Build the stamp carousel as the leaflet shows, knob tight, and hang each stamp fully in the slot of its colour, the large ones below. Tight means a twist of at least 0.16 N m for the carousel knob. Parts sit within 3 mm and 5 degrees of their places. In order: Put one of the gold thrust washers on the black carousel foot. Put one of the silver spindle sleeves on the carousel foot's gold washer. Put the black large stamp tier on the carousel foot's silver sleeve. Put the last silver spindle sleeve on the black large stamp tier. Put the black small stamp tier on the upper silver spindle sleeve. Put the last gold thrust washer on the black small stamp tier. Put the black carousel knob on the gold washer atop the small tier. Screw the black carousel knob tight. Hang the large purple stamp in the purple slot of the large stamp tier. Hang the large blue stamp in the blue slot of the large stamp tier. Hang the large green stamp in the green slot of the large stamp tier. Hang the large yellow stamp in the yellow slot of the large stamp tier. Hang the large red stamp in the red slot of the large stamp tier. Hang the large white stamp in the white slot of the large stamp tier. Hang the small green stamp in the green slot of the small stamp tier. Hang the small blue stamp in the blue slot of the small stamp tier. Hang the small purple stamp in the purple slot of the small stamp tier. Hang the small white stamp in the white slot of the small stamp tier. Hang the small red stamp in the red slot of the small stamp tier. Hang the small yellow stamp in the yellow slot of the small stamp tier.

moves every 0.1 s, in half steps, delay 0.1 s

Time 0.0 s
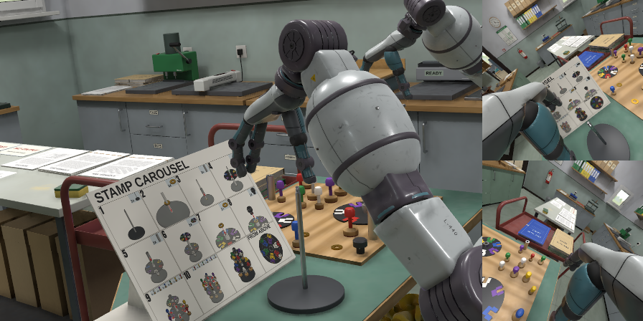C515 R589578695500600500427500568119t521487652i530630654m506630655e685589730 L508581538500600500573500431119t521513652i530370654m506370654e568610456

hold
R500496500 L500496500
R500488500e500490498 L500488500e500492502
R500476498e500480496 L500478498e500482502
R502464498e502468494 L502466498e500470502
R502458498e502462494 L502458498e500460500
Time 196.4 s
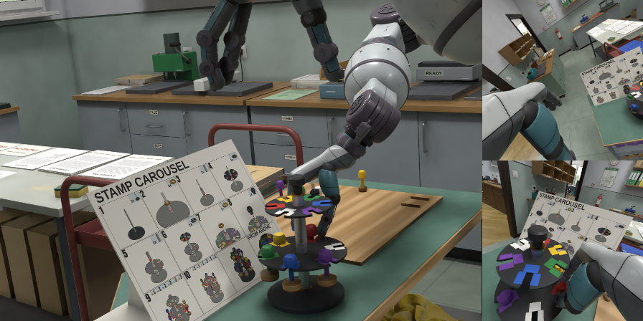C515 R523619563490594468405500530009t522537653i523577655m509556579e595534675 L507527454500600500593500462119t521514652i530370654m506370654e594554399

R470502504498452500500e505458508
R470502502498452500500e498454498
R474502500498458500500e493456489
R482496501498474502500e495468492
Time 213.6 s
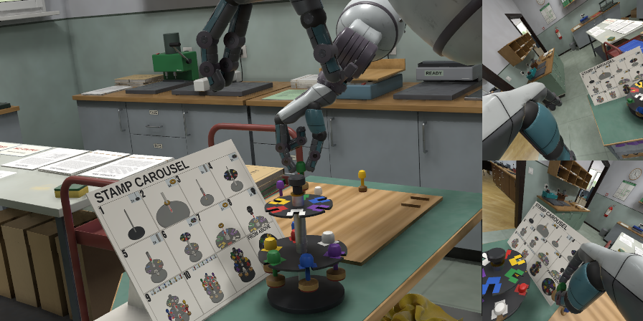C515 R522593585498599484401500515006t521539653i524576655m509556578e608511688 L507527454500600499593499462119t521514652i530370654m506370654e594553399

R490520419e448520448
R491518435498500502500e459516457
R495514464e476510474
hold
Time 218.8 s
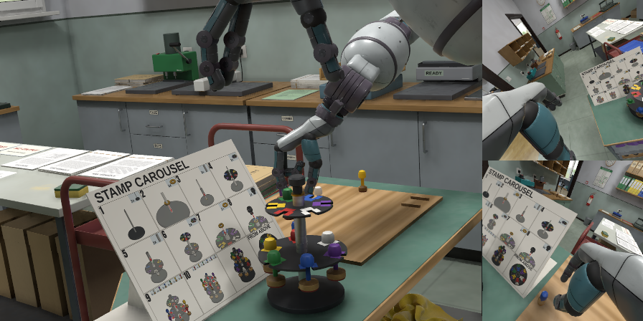C515 R521614614493598484407500537017t521532654i523584655m509554593e620525698 L507527454500600500593500462119t521514652i530370654m506370654e594554399

R490570473e471542478
R488568475e473542478
R493558481e479538480
R497546488e487530487
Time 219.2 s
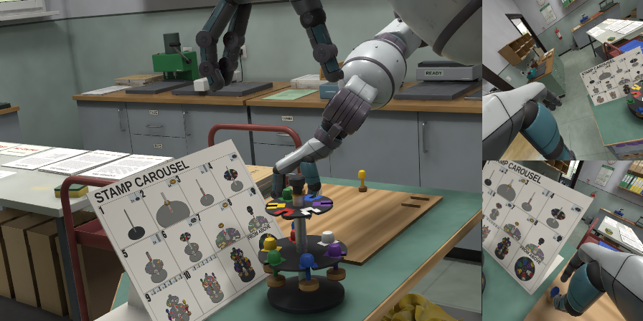C515 R519628609494599484407500537017t521532654i523584655m509554593e615533694 L507527454500600500593500462119t521514652i530370654m506370654e595553399

R498522496
R500510498
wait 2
R500502500t500503500i500498500
R498504500t500507499i500495500
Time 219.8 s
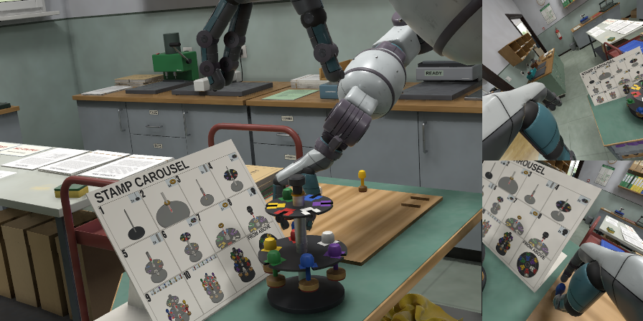C515 R519632608494598484407500537017t521532654i523584655m509554593e613537693 L507527454500600500593500462119t521514652i530370654m506370654e595554399

hold
Rt500506500i501495500
Ri501495500
R500496500t500503500i501495500
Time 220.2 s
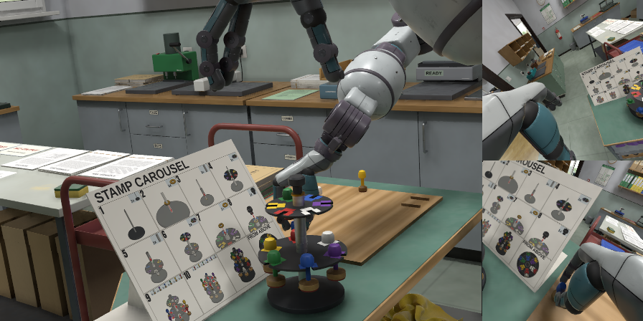C515 R518633608494598484407500537008t521538653i523579655m509554593e613537692 L507527454500600500593500462119t521514652i530370654m506370654e595554399

R500472500t500501499i500498499
R502442498t500505498i500496498m500500497e504462506
R504412494t501507498i501494498m500499496e505444508
R511396487e506438506
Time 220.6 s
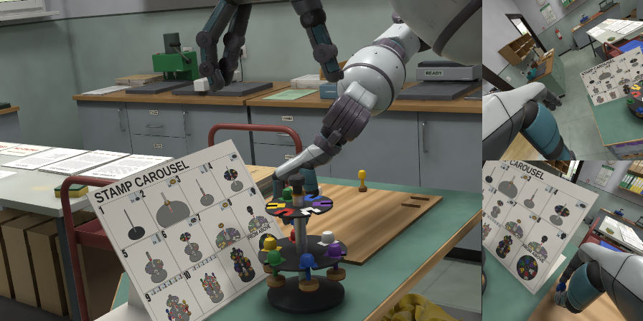C515 R518627608493598484407500537006t521539653i524577655m509554593e613534693 L507527454500600500593500462119t521514652i530370654m506370654e594554399

R524394470500508500500m500500496e498442498
R540400449500516500500m500500496e483446483
R556418424500522498500m500500496e464456467
R565432406500526498500m500500496e446466448
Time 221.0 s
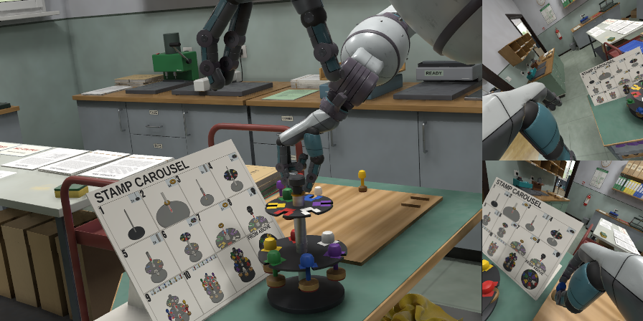C515 R523606602492598484409499542005t521540653i524577655m509554587e613522693 L507527454500600500593500462119t521514652i530370654m506370654e595553399

R564448390502530498500e423476424
R548458383502530498500m500500496e409482401
R520482389502522498500e413494400
R491502403m500500496e426504409
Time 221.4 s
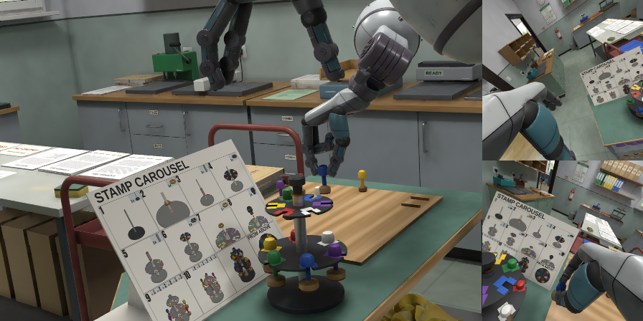C515 R535594582489598486420499559005t521540653i524577655m509554583e600517680 L507527454500600499593499462119t521514652i530370654m506370654e595553399

R473514424e445512426
R470518444500500498500e460514443
R478510470m500502499
R493506489
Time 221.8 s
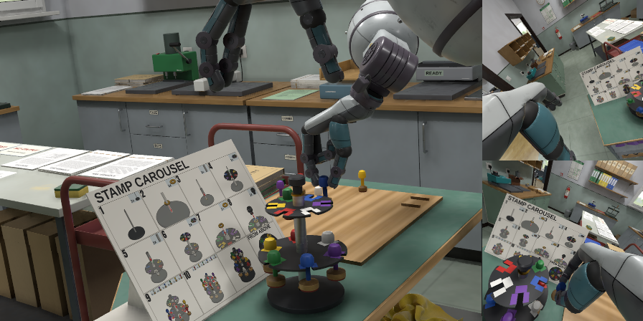C515 R531596566489599487422500563005t521540653i524577655m509554579e588518664 L507527454500600500593500462119t521514652i530370654m506370654e594553399

hold
hold
R493498487
R484496473500498500500
